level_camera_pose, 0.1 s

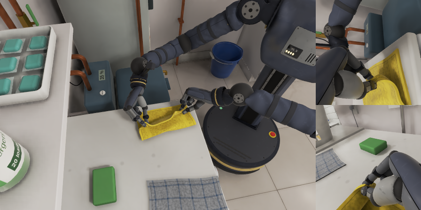R -48 666 371, 48 56 -68, -74 -16 -65, 0, tips 14 40 124, 17 52 126, 6 45 62, -10 43 56, -22 42 51. L 98 664 426, -56 79 -27, 60 14 -79, 0, tips 16 -40 125, 16 -54 126, 6 -45 63, -10 -43 56, -22 -42 51. Camera 1568, 0 83 56, 100 0 0
R488666343548556432426484435000t500500500i500500500m500500500r500500500l500500500 L525666357444579473560514421000t500500500i500500500m500500500r500500500l500500500

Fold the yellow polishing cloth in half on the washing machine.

R487667347547556432426484435000t508540476i510458471 L525667357445579473560515421000t506457473i510544471
